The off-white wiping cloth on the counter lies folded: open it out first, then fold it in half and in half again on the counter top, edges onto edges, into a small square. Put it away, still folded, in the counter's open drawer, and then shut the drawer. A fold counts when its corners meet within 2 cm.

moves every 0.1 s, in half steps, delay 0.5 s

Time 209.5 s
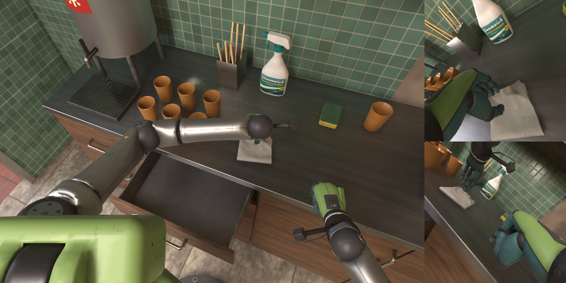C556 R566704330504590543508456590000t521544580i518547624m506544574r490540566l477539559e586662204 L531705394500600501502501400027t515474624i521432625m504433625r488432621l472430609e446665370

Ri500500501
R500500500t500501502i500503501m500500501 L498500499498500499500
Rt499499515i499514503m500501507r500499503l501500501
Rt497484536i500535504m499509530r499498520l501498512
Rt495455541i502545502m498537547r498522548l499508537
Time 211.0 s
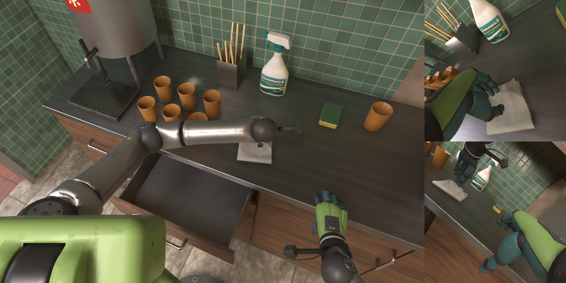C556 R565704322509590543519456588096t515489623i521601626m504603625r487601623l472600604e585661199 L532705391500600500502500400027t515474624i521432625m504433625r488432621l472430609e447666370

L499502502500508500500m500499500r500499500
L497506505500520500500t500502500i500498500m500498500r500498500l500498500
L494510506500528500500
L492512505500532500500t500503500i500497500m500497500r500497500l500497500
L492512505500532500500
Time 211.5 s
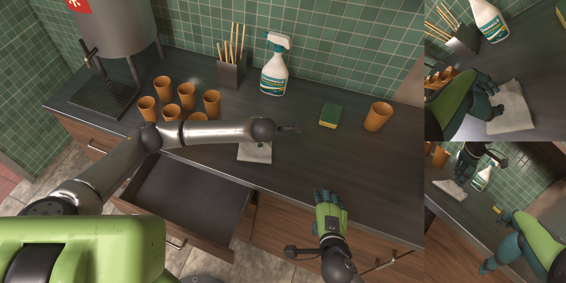C556 R565704322509590543519456588096t515487623i521605624m504606625r487607621l473603603e585661199 L532705391500600500502500400027t515474624i521432625m504433625r488432621l472430609e447666370

L492512505500534500500t500502500i500498500m500497500r500497500l500498500
L493512503500534500500l500498500
L495512504500532500500i500499500e468496510
L495518504498520499500t500501500
L496522502498508499500
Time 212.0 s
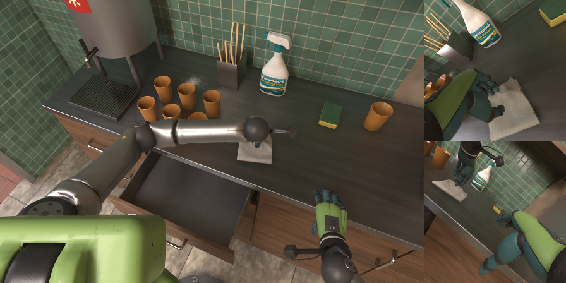C556 R565704322509590543519456588096t515488623i521606624m504606625r487607621l473603603e585661199 L531707393500600501480500402032t515477624i521430625m504430625r487429621l472427609e439667372

L499524502
L499518502
L500512500
hold
hold
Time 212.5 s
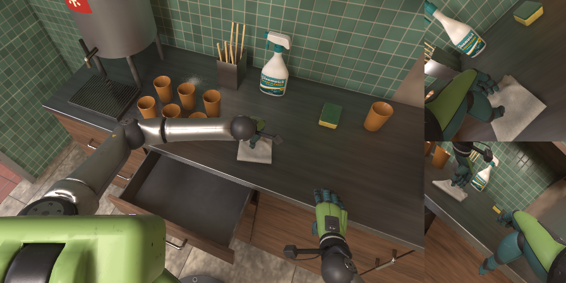C556 R565704322509590543519456588096t515488623i521606624m504606625r487607621l473603603e585661199 L529712394500600500456500410035t515478624i521428625m504428625r487427621l472425609e432667374

hold
L501504498
hold
L501506498
Li500499500
hold
R500500500 L500506496500502500500
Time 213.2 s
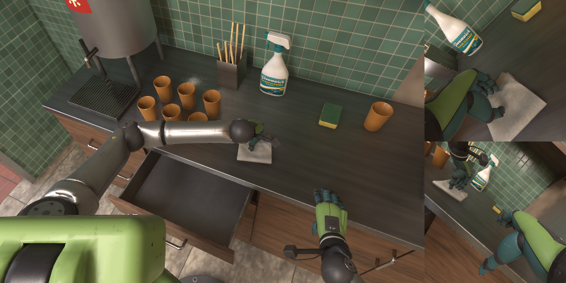C556 R565704322509590543519456588096t515488623i521606624m504606625r487607621l473603603e585661199 L529715394500600500456500410035t515479624i521428625m504428625r487427621l472425609e432668373

L506506480500506500500
L510506461499508502500
L514506445499512502500i501500500
L513506435497516501500
L508506432497516501500
L504506434499516502500
L497506437499516502500
L492506441497516501500
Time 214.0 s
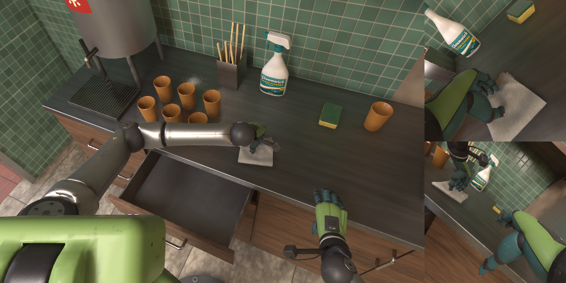C556 R565704322509590543519456588096t515488623i521606624m504606625r487607621l473603603e585661199 L531715389500600501452501412036t515478624i521427625m504428625r487427621l472425609e433670373

L488506452497514501500m499499500
L487506464499510502500i500501501m499499501
L491506480499506502500m499500501
L495506492
Lm500501500
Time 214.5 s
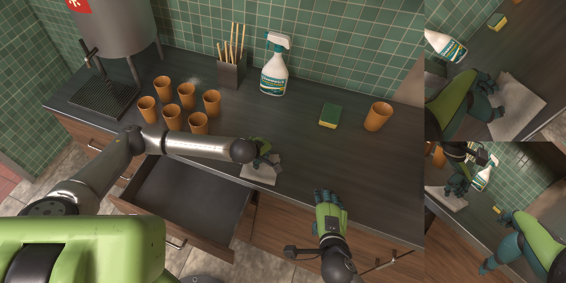C556 R565704322509590543519456588096t515488623i521606624m504606625r487607621l473603603e585661199 L532715372500600501439501421036t515478624i521427625m504428625r487427621l472425609e433672371

Li500501499
hold
hold
hold
Li500501500
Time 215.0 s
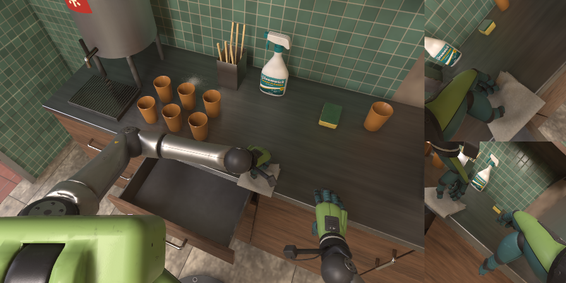C556 R565704322509590543519456588096t515488623i521606624m504606625r487607621l473603603e585661199 L530715365500600501434501425036t515478624i521427626m503427626r487427621l472425609e431673371

Lm501501500
hold
R499500502t500504501i500495501m500497500r500497500l499498501 L498504499t500502500i500499500m501500500r500499500l500499500
R489502507500502500500t500507501i500492501m500494500r500494500l500496502 L498490499
R479502515500506500500t500508502i500491501m500492501r500493500l500494503 L498474499t500503500i500498500m500498500r500498500l500498500
R470502521500510500500t500512501i500490500m500489501r500490500l500495502 L499456502t500501500
R462502526497512501500t500510500i500494500m500487500r500487500l499494503 L494444501t500502500i500498500m499497500r500498500l500498500
R460504527497512501500i500491500m500488500r500487500l499494502 L481438500501502498500e487468518
R459504528499512502500m500488500r500488500l500494501 L463436498502504497500t500502500i500498500m500498500r500498500l500498500
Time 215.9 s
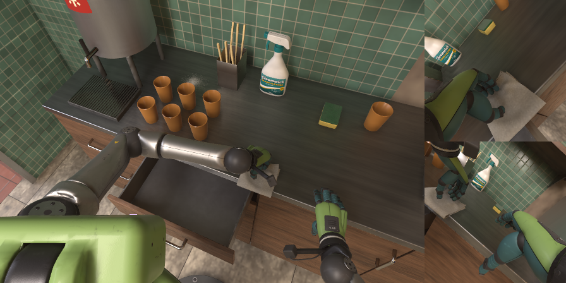C556 R564704322509590543519456588096t515490624i521601625m504603625r487604621l473599605e585662200 L530714365500600501434500425037t515479624i521427625m505428625r487426621l472425609e431673372

R456504532500510500500t499502498i500490500m500495500r500495500l500495500 L449434499502506497500t500502500i500498500m500498500l500498500
R454506535498510499500t499508500i500496500m500495500r500495500l500495500e482552569 L441434500504506498500i500498500r500498500
R449508539497510501500t500505500i500495500m500496500r500496500l500496500 L436434500505506496500t500502500i500498500m500498500r500498500l500498500
R443508542499508502500t500505500i500497500 L434438499503508495500t500502500i500498500r500498500
R439510544500506500500t500504500i500497500 L432442502502508497500t500503500i500497500m500497500r500497500l500497500
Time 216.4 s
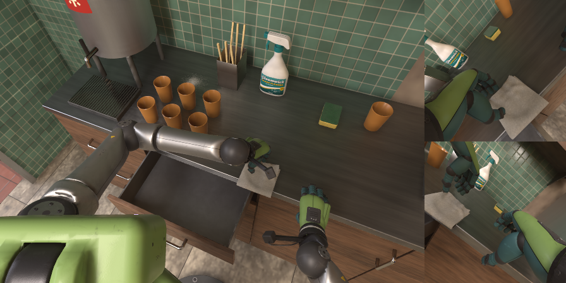C556 R554705329513590541529457586068t516504625i521587626m504586625r487586621l472588609e582676212 L526700365501600501433502426042t515482624i521425625m504424625r487424621l472422609e428666375

R441512545498506499500t500505500 L430446506504508498500i500498500m500498500r500498500
R442512546498506499500t500505500i500497500m500498500e457538577 L427454511505508496500t501504500i500496500m500496500r500496500l501496500e415468501
R441510545500506500500t500501500i500499500m500500499e456532574 L423460513505508496500t501502500i500498500m500498500r500498500l501498500e401468492
R448508538500506500500t500501500m500501500 L429470515503506495500t500505500i500496500m500496500r500496500l500496500
R458508530500504500500m500501500 L443478511502506497500i500497500m500497500l500497500
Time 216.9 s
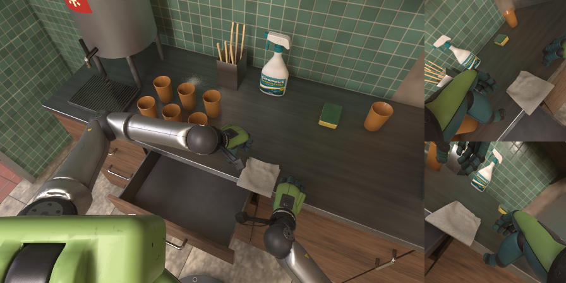C556 R540707340516591539535458584054t515511624i521580626m504579626r487580621l473582609e574691233 L508682365506600505428507431048t514485624i521422625m504422625r487421621l472419609e411659379

R475506517500502500500 L465488506501504498500t500503500
R491502506
hold
L502500501
hold
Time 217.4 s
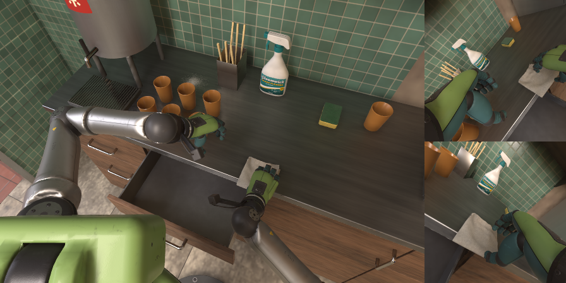C556 R525710351518591537540459582050t515514624i521579626m504580625r487580621l473582609e562700251 L490672368510599509424513436058t515490624i521417625m504417625r487416621l472414609e388652376

hold
R496508491507500497500m500499500r500499500l500499500
R492516483516502493500t500502500i500498500m500498500r500498500l500497500
R489524476523502491500t500505500i500497500m500499500
R487528475525500487500t500501500i500499500m500499500l500499500
R489532479526500485500e494514454
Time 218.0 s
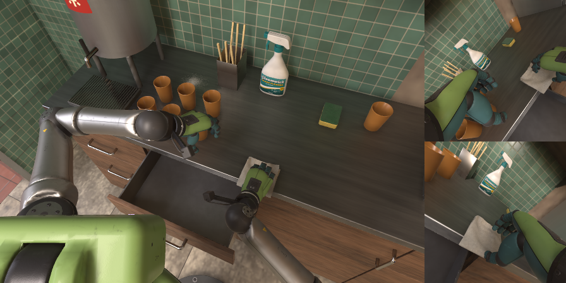C556 R524710352518591537540459582049t515515624i521579626m504579625r487580621l473582609e561700252 L488672369510599509424514436060t515491624i521416625m504416625r487416621l473413609e386651375

R494536487527500487500t500498500i500502500m500501500r500501500l500501500e491512461
R498536496527500487500m500501500e489512469
R501532506525500487500t500499500
R507522516516500493500
R511512524
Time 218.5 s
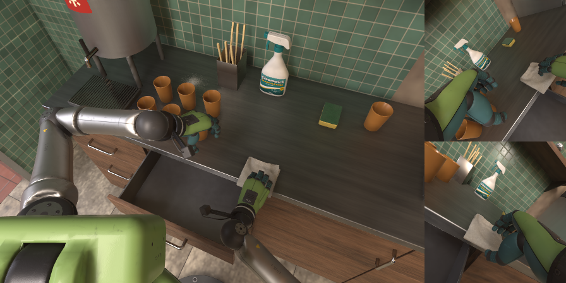C556 R522715347525581552536442573045t515517624i521577626m504578625r487578621l473580609e559705241 L488672369510599509424514436060t515491624i521416625m504416625r487416621l473413609e386651376

R513504525
R511500521
R507500511
R502498504
hold
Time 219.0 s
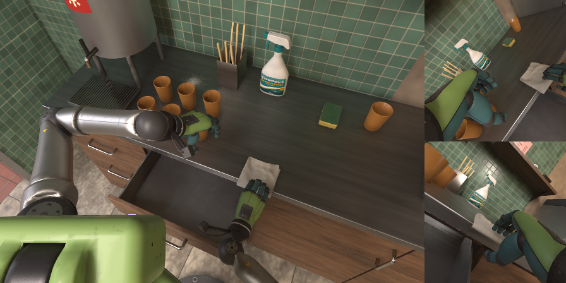C556 R522722349533567567530426560048t515516624i521578626m504579625r487579621l473580609e556707237 L488672369510599509424514436060t515491624i521416625m504416625r487416621l473413609e386651376

hold
hold
R502500504
R504500509
R505500510
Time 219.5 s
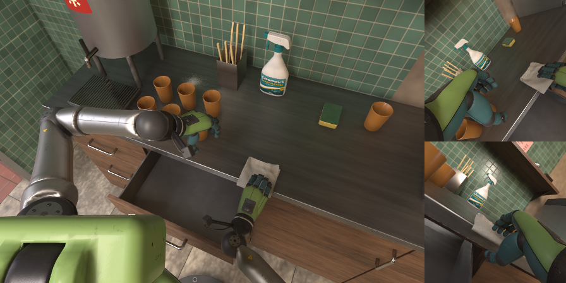C556 R524723353533567567530426560048t515515624i521578626m504579625r487579621l473580609e556707239 L488672369510599509424514436060t515491624i521416625m504416625r487416621l473413609e386651376

R505500510
R505502510
R504502509
R504500509
R501500498
hold
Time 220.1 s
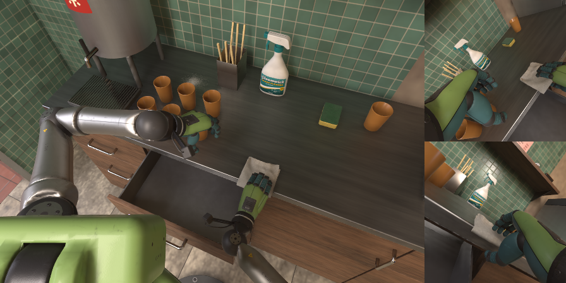C556 R525723354533567567530426560048t515515624i521578626m504579625r487579621l473580609e556707240 L488672369510599509424514436060t515491624i521416625m504416625r487416621l473413609e386651376

Rt501502500
Rt501502500
hold
hold
R497500498499500497500t500501500i500497500m500497500r500497500l500497500
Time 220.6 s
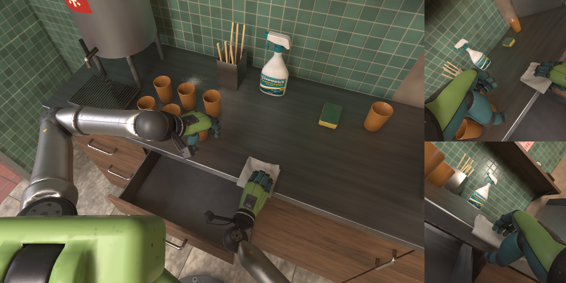C556 R526723355532567567530426560049t515514624i521578626m504579625r487579621l473580609e556707240 L488672369510599509424514436060t515491624i521416625m504416625r487416621l473413609e386651376

R494500494t500505500m500499500r500494500l500495500
R494498494t500508499i500496499m500498499l500495500
R496496495t500510499i500495500m500498500r500495500l500496500
R498496496t500501500i500498500r500498500l500498500
R499496494t500502501i500496501m500493501r500495500l500495500
R499494494t500502501i500495500m500495500r500495500l500495500
R498494496i500494500m500493500r500495500l500495500
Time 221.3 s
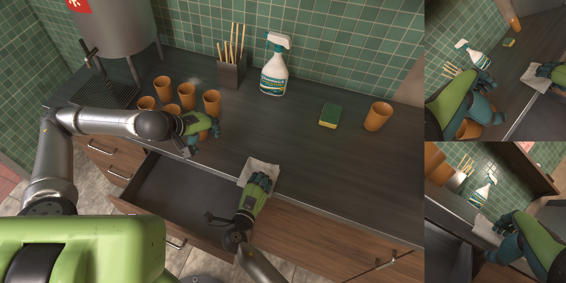C556 R525723355533567567529426560044t515517624i521576626m504577625r487575621l473577609e556707240 L488672369510599509424514436060t515491624i521416625m504416625r487416621l473413609e386651376

R498496496t500505500i500493500m500494500r500495500l500495500
R498496496t500505500i500494500r500495500l500495500
R498496496t500505500i500494500m500495500r500495500l500495500
R498496496t500505500i500494500m500494500r500495500l500495500
R499494494t500505500i500494500r500495500l500495500
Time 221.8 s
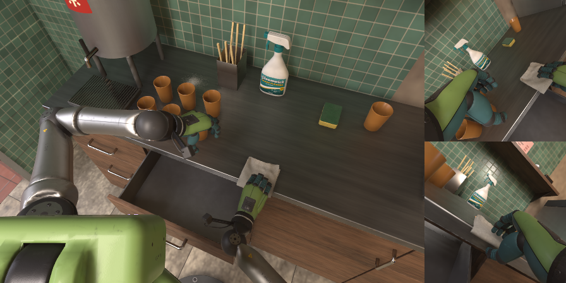C556 R524721353533567567529426560031t515524625i521570626m504571625r487568621l472570609e556707239 L488672369510599509424514436060t515491624i521416625m504416625r487416621l473413609e386651376

R499492494t500505500i500494500m500494500r500495500l500495500
R498494496t500506500i500493500m500494500r500495500l500495500
R497496498t499506500i500493500m500494500r500495500l500495500
R498496499t499506499i500493499m500494499r500495500l500495500
R500496500t500506500i500492498m500494500r500495500l501494500
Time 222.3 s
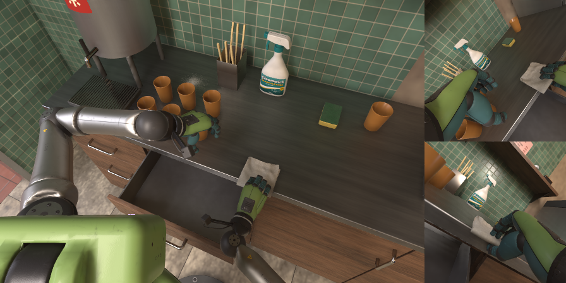C556 R524720352533567567529426560016t515531625i521560626m504562626r487561622l472563609e556707239 L488672369510599509424514436060t515491624i521416625m504416625r487416621l473413609e386651376

R500496500t500506500m500495500r500495500l501494500
R500494500t500507499m500495499r500495500l501495500
R502488504495500504500t500508498m500498499r500496500
R505482508489500507500t501517494i499491497m500496498
R505476508483500508500t502524491i498486495m500494497l500499500
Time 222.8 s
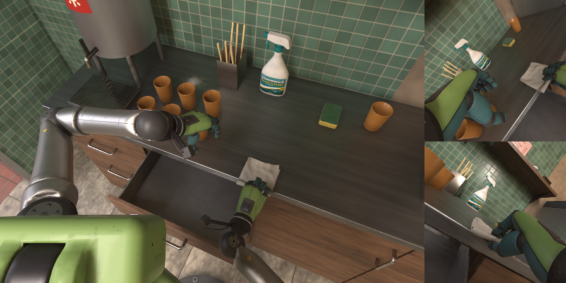C556 R523718351533567567529426560001t515537625i521553626m504554625r487553622l472555609e556707238 L488672369510599509424514436060t515491624i521416625m504416625r487416621l473413609e386651376

R504470509480500509500t503527489i498485494e513486532
R504472509482500510500
R505478508486500508500i500485494
R502488504491500504500
hold
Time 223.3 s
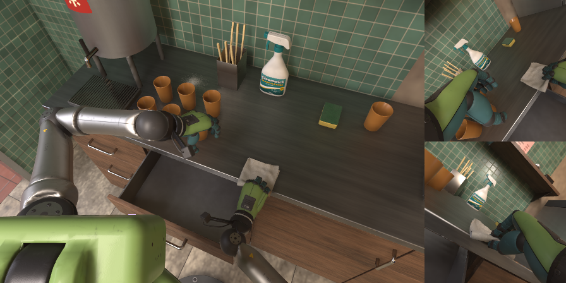C556 R524715352531572562532430564000t515538626i521551626m504551626r487547622l473549609e557706241 L488672369510599509424514436060t515491624i521416625m504416625r487416621l473413609e386651376

Rt502527489m501494497
hold
hold
hold
hold
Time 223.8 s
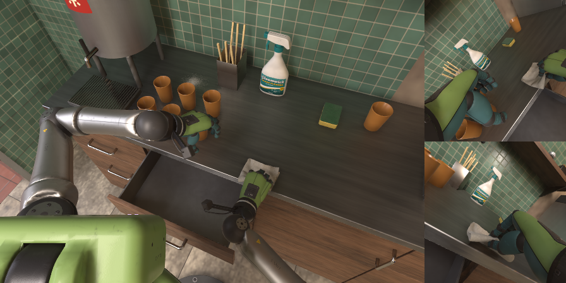C556 R525710354526581553536441573000t516538626i525550626m503549625r487547622l473549609e559703247 L488672369510599509424514436060t515491624i521416625m504416625r487416621l473413609e386651376

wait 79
R491496487498490499500
R484490476497480498500
R481488467494474498500
R477486462494468498500
R472484461494466498500e547460470
R470486465492466497500
R468490473492466497500
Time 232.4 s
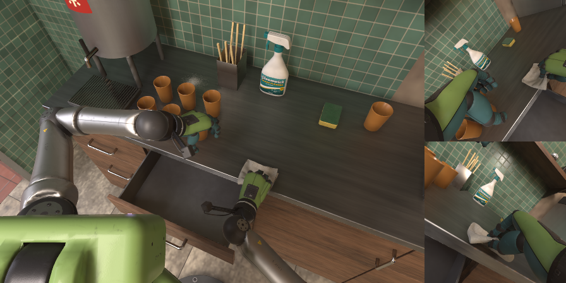C556 R523709351523581553530442576000t516539626i526550626m504549625r487547622l473549609e562702244 L488672369510599509424514436060t515491624i521416625m504416625r487416621l473413609e386651376

R465490480493466500500
R459492491491464499500
R452494498492464497500
R448496507494466498500
R445498515494466498500
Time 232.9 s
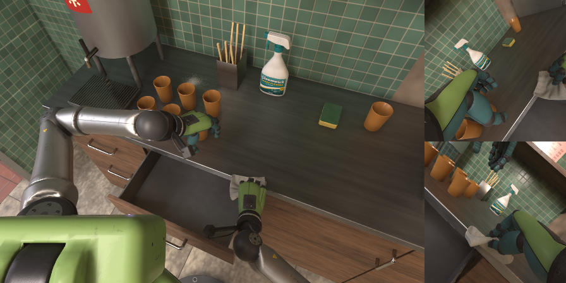C556 R515706341508584553503447585000t516539626i526550625m504549625r487547622l473549609e572693237 L488672369510599509424514436060t515491624i521416625m504416625r487416621l473413609e386651375

R443500519492466497500e510468559
R444502521492468497500e507466564
R439508525493470500500
R431514530494474501500
R428520535496478500500
